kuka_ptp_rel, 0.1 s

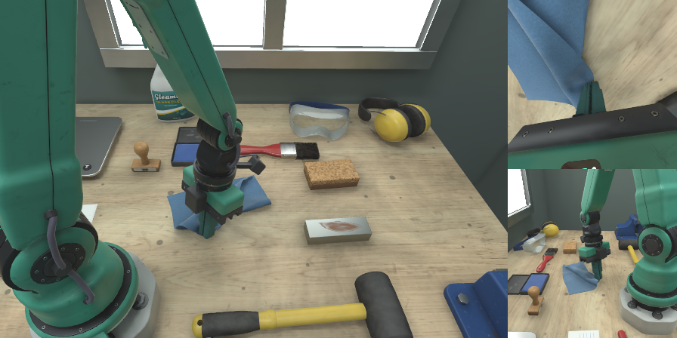R joints 2 15 146 32 1, 208 -6 16, -21 1 -98, -5 -100 0, 2. Camera 13 -289 514, 53 47 -70, 68 -74 3

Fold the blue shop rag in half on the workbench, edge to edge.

PTP_REL {A1 -1.58, A2 -2.22, A3 -0.07, A4 1.74, A5 1.15}
GRIP(4.4)
